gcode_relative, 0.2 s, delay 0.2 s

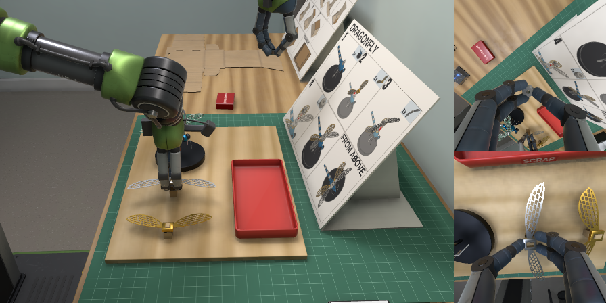R 489 -167 50, 0 0 -100, 1 -100 0, 14, tips 0 -16 145, 12 15 147, -12 15 147. L 715 103 211, 0 0 -100, 73 -69 0, 5, tips 0 11 144, 12 -13 145, -12 -8 145. Base. Camera 569 -835 544, 3 84 -54, 100 -4 0

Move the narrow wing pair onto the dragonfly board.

T1 G91 G1 X0.2 Y-0.2 Z-1.1 A0.0 B0.0 C0.0 S0.3
T2 G91 G1 X0.0 Y0.0 Z0.0 A0.0 B0.0 C0.0 S0.5
